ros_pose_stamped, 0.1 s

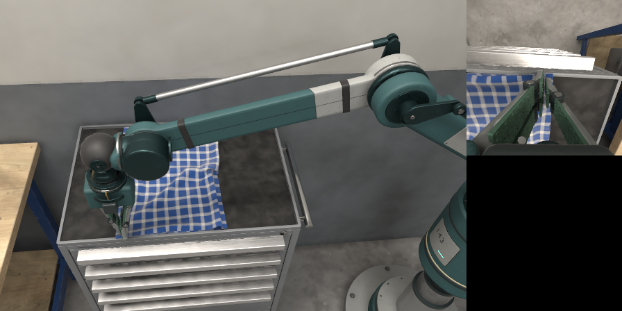R 1163 -5 39, 1 0 -100, 100 3 1, 2. Camera 963 621 1014, -10 -66 -74, -99 11 4
pose: {position: {x: 1.1633, y: -0.0051, z: 0.0385}, orientation: {x: 0.696, y: 0.718, z: 0.004, w: 0.003}}
gripper: {position: 0.0020}

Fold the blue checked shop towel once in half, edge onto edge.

pose: {position: {x: 1.1579, y: -0.0051, z: 0.0499}, orientation: {x: 0.695, y: 0.716, z: 0.044, w: 0.045}}
gripper: {position: 0.0000}
